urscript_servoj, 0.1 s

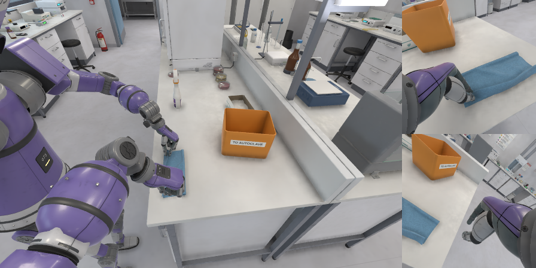R joints 99 51 -95 127 -130 79 -98, 433 -127 166, -2 0 -100, 100 0 -2, 10, tips 15 29 124, 15 66 125, 7 43 75, -10 40 66. L joints 45 57 -56 113 51 -55 55, 408 160 19, -21 -33 -92, -98 7 20, 0, tips 15 -38 125, 16 -52 126, 6 -45 63, -11 -43 56. Torso joints 523. Camera 474 -427 673, 11 73 -68, 99 -13 2
servoj([1.7308, 0.8838, -1.6535, 2.2201, -2.2754, 1.3739, -1.7146]) # right
rq_move(227) # right
set_thumb([0.015, 0.029, 0.124]) # right
set_index([0.015, 0.066, 0.125]) # right
set_middle([0.007, 0.043, 0.075]) # right
set_ring([-0.010, 0.040, 0.066]) # right
servoj([0.7821, 1.0017, -0.9734, 1.9750, 0.8954, -0.9623, 0.9554]) # left
rq_move(255) # left
set_thumb([0.015, -0.038, 0.125]) # left
set_index([0.016, -0.052, 0.126]) # left
set_middle([0.006, -0.045, 0.063]) # left
set_ring([-0.011, -0.043, 0.056]) # left
set_torso([0.523])

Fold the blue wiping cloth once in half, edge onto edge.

set_index([0.015, 0.065, 0.125]) # right
set_ring([-0.010, 0.040, 0.065]) # right
servoj([0.8094, 0.9970, -0.9745, 1.9666, 0.9510, -1.0017, 0.9315]) # left
set_thumb([0.017, -0.053, 0.121]) # left
set_index([0.019, -0.039, 0.121]) # left
set_middle([0.007, -0.045, 0.062]) # left
